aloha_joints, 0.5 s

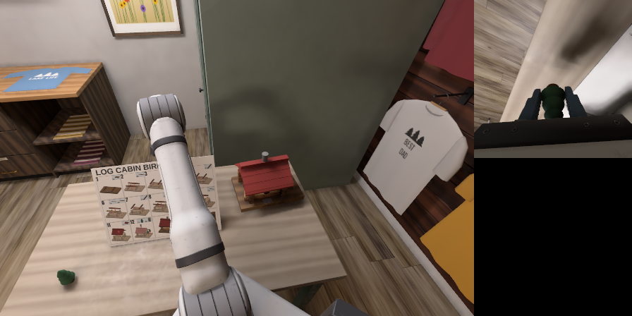R joints 37 55 72 16 58 60, 610 -350 110, 8 23 -97, -96 28 -1, 40. Torso joints 615. Base. Head -59 42. Camera -34 78 793, 38 -64 -67, -86 -51 0
[0.644, 0.964, 1.261, 0.274, 1.011, 1.055, 0.36, 0.615, 0.000, 0.000, 0.000, -1.035, 0.735]

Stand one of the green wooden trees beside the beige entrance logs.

[0.853, 0.820, 1.398, 0.245, 1.055, 0.912, 0.27, 0.615, 0.000, 0.000, 0.000, -1.035, 0.735]
